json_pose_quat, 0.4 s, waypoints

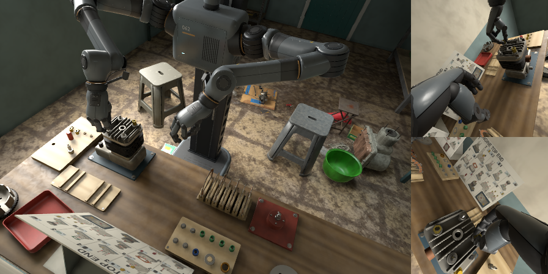R 568 -137 200, -20 -9 -98, 89 40 -21, 4, tips 15 36 123, 24 54 124, 6 59 125, -13 40 61. L 504 145 243, 0 0 -100, -83 57 0, 47, tips 17 -15 124, 26 -78 125, 6 -78 125, -13 -40 66. Base. Camera 1014 399 832, -65 -24 -72, -43 90 9
{"right": {"position": [0.568, -0.137, 0.200], "rotation": [0.059, -0.541, -0.834, 0.090], "gripper": 0.004, "thumb": [0.015, 0.036, 0.123], "index": [0.024, 0.054, 0.124], "middle": [0.006, 0.059, 0.125], "ring": [-0.013, 0.040, 0.061]}, "left": {"position": [0.504, 0.145, 0.243], "rotation": [0.001, 0.466, -0.885, 0.000], "gripper": 0.047, "thumb": [0.017, -0.015, 0.124], "index": [0.026, -0.078, 0.125], "middle": [0.006, -0.078, 0.125], "ring": [-0.013, -0.040, 0.066]}, "base": [0.000, 0.000, 0.000]}

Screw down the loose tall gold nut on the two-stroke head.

{"right": {"position": [0.571, -0.138, 0.199], "rotation": [0.090, -0.851, -0.514, 0.057], "gripper": 0.000, "thumb": [0.021, 0.065, 0.110], "index": [0.023, 0.040, 0.118], "middle": [0.006, 0.042, 0.116], "ring": [-0.013, 0.041, 0.058]}, "left": {"position": [0.505, 0.144, 0.243], "thumb": [0.016, -0.015, 0.124], "index": [0.026, -0.079, 0.125], "middle": [0.006, -0.079, 0.125]}}
